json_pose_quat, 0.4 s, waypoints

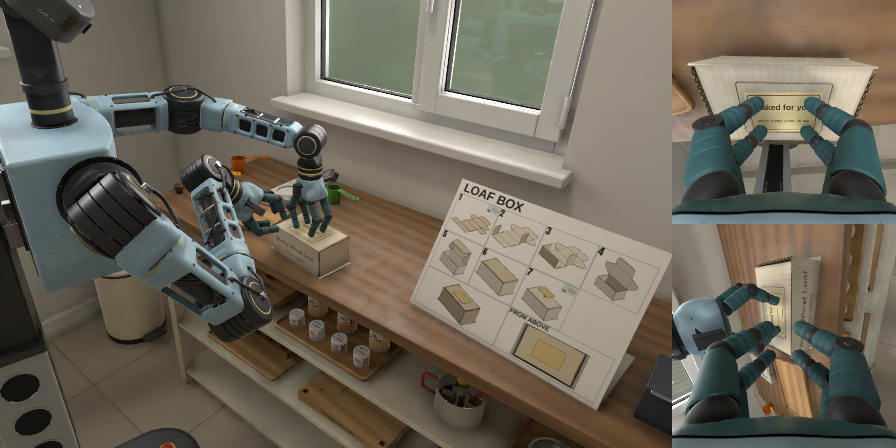R 455 21 147, 73 4 -68, -68 -8 -73, 18, tips 18 -17 130, 19 17 131, -19 17 131, -19 -18 131. L 559 31 92, -3 -1 -100, 14 -99 0, 41, tips 19 29 131, 19 -28 131, -19 -27 131, -19 28 131. Base. Camera -47 -911 718, 52 71 -48, 81 -58 2
{"right": {"position": [0.455, 0.021, 0.147], "rotation": [0.282, -0.678, 0.618, -0.281], "gripper": 0.018, "thumb": [0.018, -0.017, 0.130], "index": [0.019, 0.017, 0.131], "middle": [-0.019, 0.017, 0.131], "ring": [-0.019, -0.018, 0.131]}, "left": {"position": [0.559, 0.031, 0.092], "rotation": [0.002, 0.998, 0.069, -0.013], "gripper": 0.041, "thumb": [0.019, 0.029, 0.131], "index": [0.019, -0.028, 0.131], "middle": [-0.019, -0.027, 0.131], "ring": [-0.019, 0.028, 0.131]}, "base": [0.000, 0.000, 0.000]}

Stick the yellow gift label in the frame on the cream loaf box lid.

{"right": {"thumb": [0.019, -0.017, 0.131], "index": [0.019, 0.017, 0.130], "middle": [-0.019, 0.016, 0.130], "ring": [-0.019, -0.017, 0.131]}, "left": {"position": [0.560, 0.032, 0.085], "rotation": [0.002, 0.998, 0.069, -0.012], "gripper": 0.057, "thumb": [0.019, 0.037, 0.132], "index": [0.019, -0.036, 0.131], "middle": [-0.019, -0.036, 0.131], "ring": [-0.019, 0.036, 0.131]}, "base": [0.000, 0.001, 0.000]}
